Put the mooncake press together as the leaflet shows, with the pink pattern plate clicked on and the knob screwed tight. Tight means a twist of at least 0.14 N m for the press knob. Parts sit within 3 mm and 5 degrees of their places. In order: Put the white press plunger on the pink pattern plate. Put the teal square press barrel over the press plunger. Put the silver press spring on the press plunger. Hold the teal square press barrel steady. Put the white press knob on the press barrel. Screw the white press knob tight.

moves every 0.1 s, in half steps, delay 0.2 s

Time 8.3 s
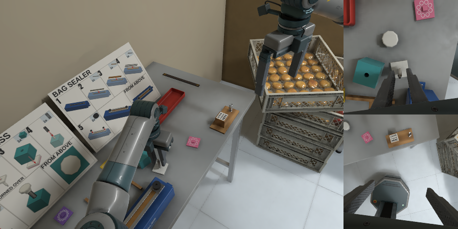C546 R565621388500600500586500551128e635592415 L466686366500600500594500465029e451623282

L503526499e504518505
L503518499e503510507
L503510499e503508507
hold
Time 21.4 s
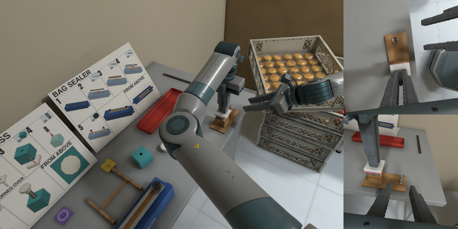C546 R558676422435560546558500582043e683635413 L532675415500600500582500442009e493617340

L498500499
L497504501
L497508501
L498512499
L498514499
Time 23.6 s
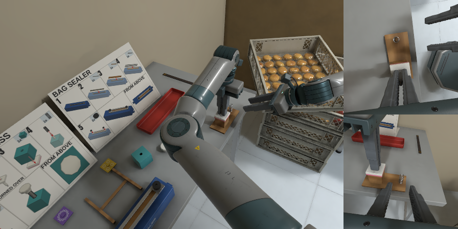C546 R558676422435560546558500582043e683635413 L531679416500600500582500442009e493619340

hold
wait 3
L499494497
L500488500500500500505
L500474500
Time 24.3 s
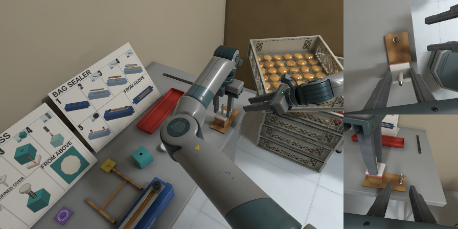C546 R558676422435560546558500582043e683635413 L531679416500600500582500442045e493619340

L500460500500500500505
L498440499
L497426498500500500508e506456506
L493412493e502446501
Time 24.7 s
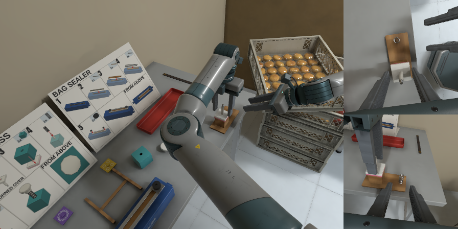C546 R558676422435560546558500582043e683635413 L531676416500600500582500442055e493617340

L483408485500502500508
L457428474
L431454460500504500508
L407482452500506500500
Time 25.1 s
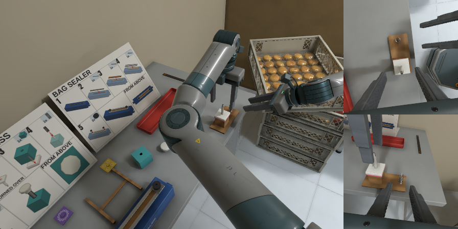C546 R558676422435560546558500582043e683635413 L530664416500600500582500442071e493610340

L397498446500508500506
L394506447500508500500
L393506448500508500500e433506437
Re499496502 L395508449500508500500
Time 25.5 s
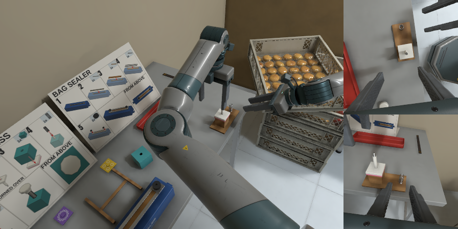C546 R558676422435560546558500582043e683635413 L518659409500600500580500440085e484608333

L395508449
L395508449500508500500
L393508448500508500500
L392510450500508500500
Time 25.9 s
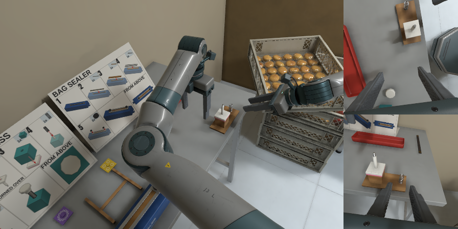C546 R558676422435560546558500582043e683634413 L501660401500600500577500436085e473608322

L393510448500508500500
L393510448500508500500
L394510447499508502500
L394508447499508502500
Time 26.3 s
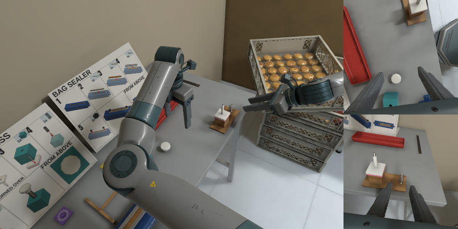C546 R558676422435560546558500582043e683634413 L484662393500600501574500433085e464610311

L394512447
L400522448500506500500e470506449
L407536449500508500500
L421546456
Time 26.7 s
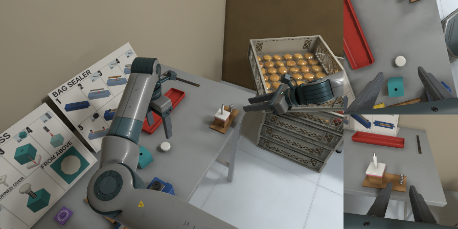C546 R557676422435560546558500582043e683634413 L467664385500600500571500430085e458612301

L436550463500506500500
L453548473500506500500
L465542481
L476530485
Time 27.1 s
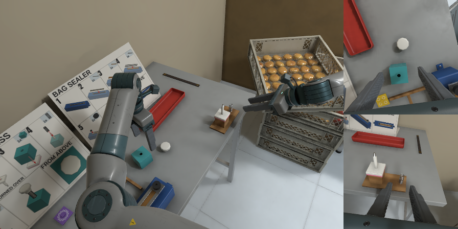C546 R557676422435560546558500582043e683634413 L454670378500600500569500427085e454614293

L485520491
L493510493
L498504496
hold
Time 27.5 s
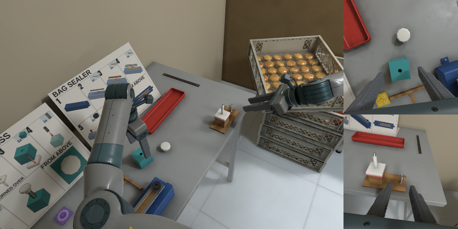C546 R557676422435560546558500582043e683634413 L449676375501600500567500426085e453617290

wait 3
L503498499
L504498500
hold
hold
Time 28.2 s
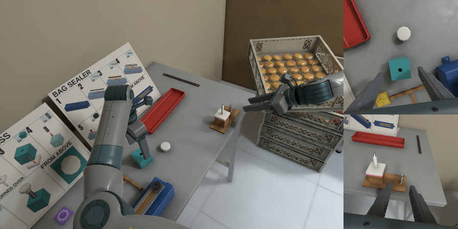C546 R557676422435560546558500582043e683634413 L448677375500600500567500426085e453618290

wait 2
L502502497
L501510498
L501522498
L500532500500502500500
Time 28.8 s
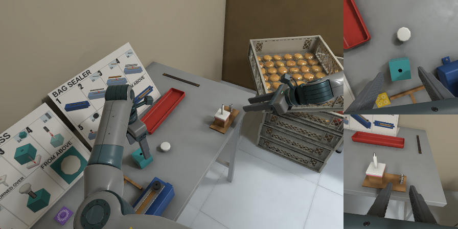C546 R557676422435560546558500582043e683634413 L449677375500600500567500426085e453618290

L500538500
L498540499
L498542499
L498542499
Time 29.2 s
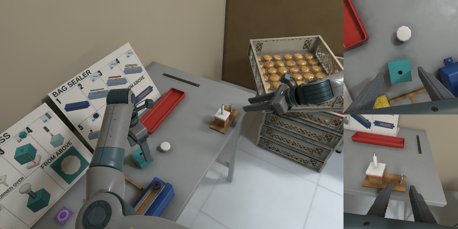C546 R557676422435560546558500582043e683634413 L449682376501600500567500425085e453620290

L500534500
L501524498
L501514498
hold
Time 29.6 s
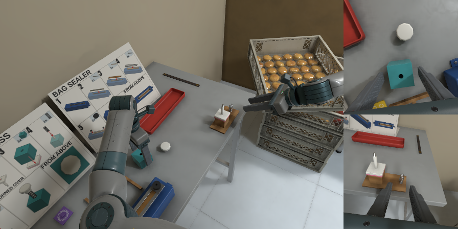C546 R557676422435560546558500582043e683634413 L448689376500600500566500425085e454623290

hold
hold
hold
L503498499500500500494
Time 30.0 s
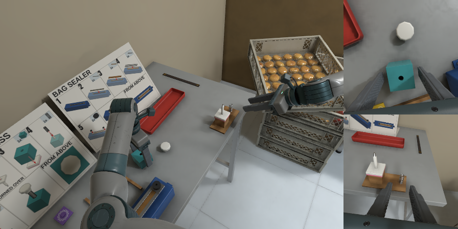C546 R557676422435560546558500582043e683634413 L448691376500600500566500425085e454624290

hold
L501498498500500500494
hold
L501498498502500501494
